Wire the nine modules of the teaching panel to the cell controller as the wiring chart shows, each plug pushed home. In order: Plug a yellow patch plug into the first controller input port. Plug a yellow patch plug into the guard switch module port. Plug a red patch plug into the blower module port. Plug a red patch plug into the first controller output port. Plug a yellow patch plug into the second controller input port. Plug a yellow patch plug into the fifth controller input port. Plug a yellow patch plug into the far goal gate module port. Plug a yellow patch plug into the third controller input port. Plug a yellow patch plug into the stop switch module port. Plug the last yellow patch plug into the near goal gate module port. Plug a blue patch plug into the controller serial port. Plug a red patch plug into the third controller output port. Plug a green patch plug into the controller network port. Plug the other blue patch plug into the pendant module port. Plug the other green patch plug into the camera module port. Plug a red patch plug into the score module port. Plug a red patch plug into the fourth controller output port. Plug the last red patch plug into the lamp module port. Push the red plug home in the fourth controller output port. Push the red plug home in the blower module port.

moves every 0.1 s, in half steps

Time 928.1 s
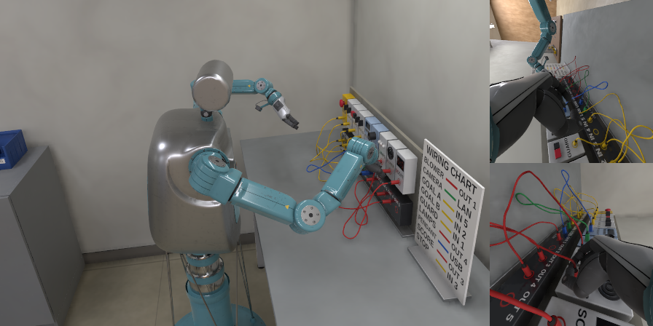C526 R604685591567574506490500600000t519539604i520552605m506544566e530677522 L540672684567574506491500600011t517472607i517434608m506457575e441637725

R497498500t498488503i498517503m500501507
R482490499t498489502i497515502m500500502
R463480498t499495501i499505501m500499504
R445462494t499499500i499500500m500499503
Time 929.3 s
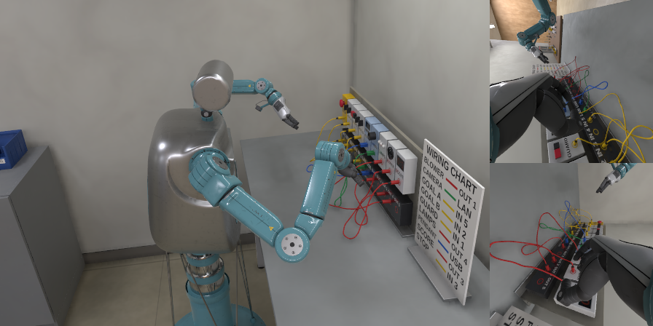C526 R575673561567574507490500600030t516516607i516578608m506543574e517681494 L540672684567574506491500600011t517472607i517434608m506457575e441637725

R461500399
R461500399
R461498399e423492430
R462498398e421492438
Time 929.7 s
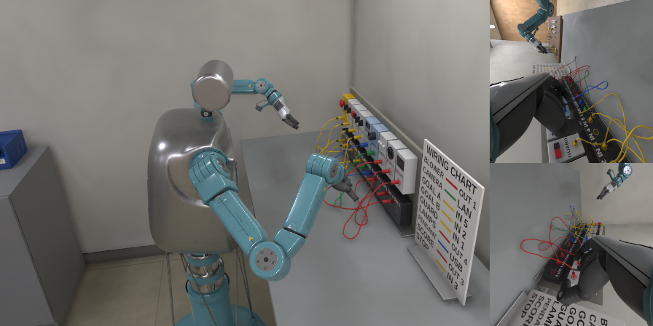C526 R566672539567574507490500600030t516516607i516578608m506543574e501680478 L540672684567574506491500600011t517472607i517434608m506457575e441637725

R462500400
R462500400
R464498405
R470498422
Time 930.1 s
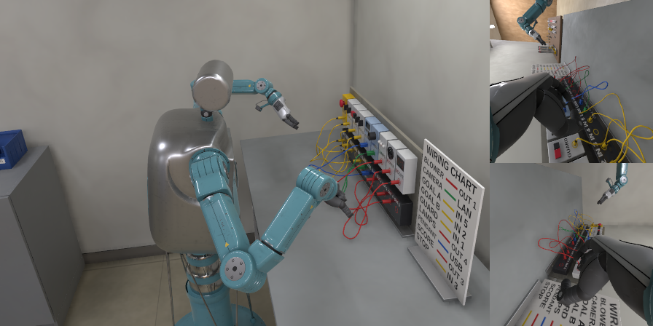C526 R558672519567574507490500600030t516516607i516578608m506543574e484679468 L540672684567574506491500600011t517472607i517434608m506457575e441637725

R477500440
R488500466
R495500487
hold
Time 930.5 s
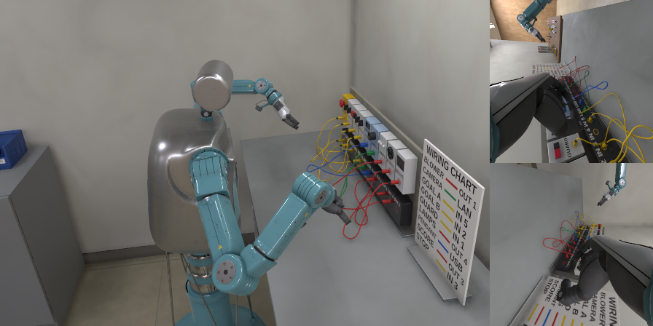C526 R556672513567574507490500600030t516516607i516578608m506543574e479680467 L540672684566574506491500600011t517472607i517434608m506457575e441637725

hold
hold
hold
hold
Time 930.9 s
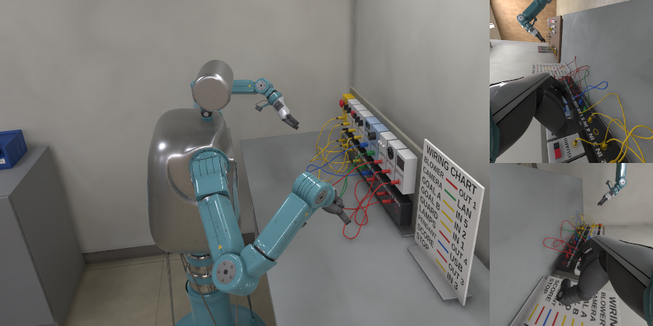C526 R556672513567574506490500600030t516516607i516578608m506543574e479680467 L540672684566574506491500600011t517472607i517434608m506457575e441637725

hold
hold
hold
hold
